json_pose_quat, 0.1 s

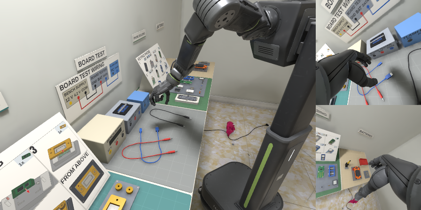R 560 -97 518, 0 0 -100, 100 0 0, 81, tips 13 -10 103, 18 89 104, 3 89 105, -11 90 102, -24 88 86. L 211 537 166, 0 0 -100, -39 -92 0, 43, tips 12 -12 105, 20 -67 105, 5 -67 105, -8 -34 56, -18 -33 50. Base. Camera -430 884 596, 76 -39 -52, -47 -89 -1
{"right": {"position": [0.560, -0.097, 0.518], "rotation": [0.000, -0.708, -0.707, 0.001], "gripper": 0.081, "thumb": [0.013, -0.010, 0.103], "index": [0.018, 0.089, 0.104], "middle": [0.003, 0.089, 0.105], "ring": [-0.011, 0.090, 0.102], "little": [-0.024, 0.088, 0.086]}, "left": {"position": [0.211, 0.537, 0.166], "rotation": [0.001, -0.980, 0.201, 0.001], "gripper": 0.043, "thumb": [0.012, -0.012, 0.105], "index": [0.020, -0.067, 0.105], "middle": [0.005, -0.067, 0.105], "ring": [-0.008, -0.034, 0.056], "little": [-0.018, -0.033, 0.050]}, "base": [0.000, 0.000, 0.000]}

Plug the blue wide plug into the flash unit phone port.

{"left": {"position": [0.213, 0.541, 0.132], "rotation": [0.000, -0.980, 0.197, 0.001], "gripper": 0.035, "thumb": [0.013, -0.016, 0.104], "index": [0.020, -0.065, 0.105], "middle": [0.005, -0.065, 0.105], "ring": [-0.008, -0.034, 0.055], "little": [-0.018, -0.033, 0.049]}}
